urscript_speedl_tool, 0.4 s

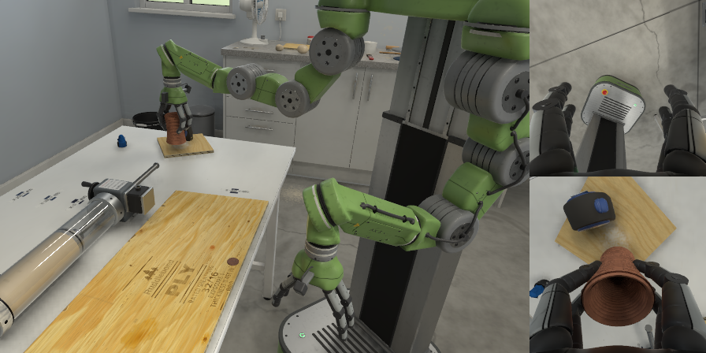R -299 473 1296, 0 100 0, 89 0 -46, 40, tips 18 -28 146, 18 28 146, -18 28 146, -18 -28 146. L 124 586 563, 0 100 0, -84 0 54, 126, tips 18 74 147, 18 -74 147, -18 -74 147, -18 74 147. Camera 567, 2 45 89, 100 -5 0

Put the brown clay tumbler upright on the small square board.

speedl(in_tool([0.001, -0.001, 0.057, 0.00, 0.00, 0.00]), a=5) # right
rq_move(204) # right
set_thumb([0.000, -0.008, 0.003]) # right
set_index([0.000, 0.010, 0.002]) # right
set_middle([0.000, 0.010, 0.003]) # right
set_ring([0.000, -0.010, 0.003]) # right
speedl(in_tool([0.000, 0.000, 0.000, 0.00, 0.00, 0.00]), a=5) # left
rq_move(0) # left
set_thumb([0.000, 0.000, 0.000]) # left
set_index([0.000, 0.000, 0.000]) # left
set_middle([0.000, 0.000, 0.000]) # left
set_ring([0.000, 0.000, 0.000]) # left
